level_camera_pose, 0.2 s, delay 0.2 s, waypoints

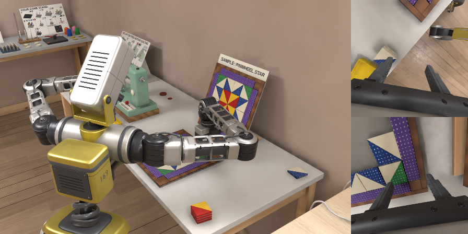R 108 831 1294, 0 100 0, 86 0 52, 74. L -344 756 1431, 0 100 0, -52 0 -85, 74. Base. Camera 1658, -2 46 89, 100 4 0
R527708574500600500586500552074 L414689608500600500448500415074 B500500500

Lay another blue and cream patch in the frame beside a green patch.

R555708558500600499585500553074 L414689608500600500449500414074
